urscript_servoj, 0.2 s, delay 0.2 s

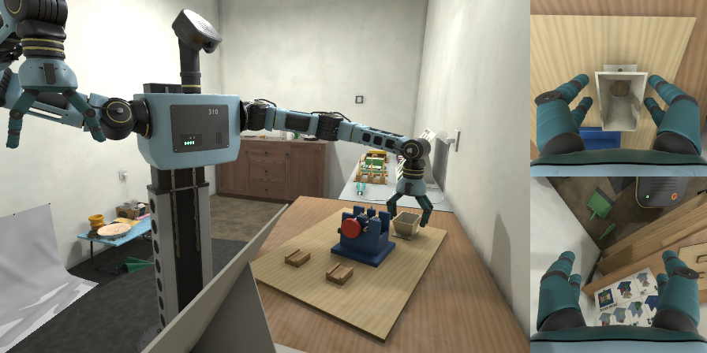R joints 26 108 5 115 -60 109 117, 330 -383 356, 0 0 -100, 0 100 0, 112, tips 19 -66 131, 19 66 131, -19 66 131, -19 -66 131. L joints 78 51 -86 46 -92 80 8, 566 490 56, 0 0 -100, 98 22 0, 78, tips 18 47 131, 19 -47 131, -19 -47 131, -19 47 131. Torso joints 682. Base. Camera 1002 -423 416, -77 59 -24, 61 79 0
servoj([0.4493, 1.8831, 0.0822, 2.0088, -1.0546, 1.9098, 2.0397]) # right
rq_move(0) # right
set_thumb([0.019, -0.066, 0.131]) # right
set_index([0.019, 0.066, 0.131]) # right
set_middle([-0.019, 0.066, 0.131]) # right
set_ring([-0.019, -0.066, 0.131]) # right
servoj([1.3657, 0.8833, -1.5083, 0.8021, -1.6067, 1.4034, 0.1405]) # left
rq_move(77) # left
set_thumb([0.018, 0.047, 0.131]) # left
set_index([0.019, -0.047, 0.131]) # left
set_middle([-0.019, -0.047, 0.131]) # left
set_ring([-0.019, 0.047, 0.131]) # left
set_torso([0.682])
set_base([0.000, 0.000, 0.0000])

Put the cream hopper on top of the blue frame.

servoj([1.3582, 0.8801, -1.5084, 0.7962, -1.6061, 1.3941, 0.1371]) # left
set_middle([-0.019, -0.048, 0.131]) # left
set_base([0.000, 0.000, -0.0002])
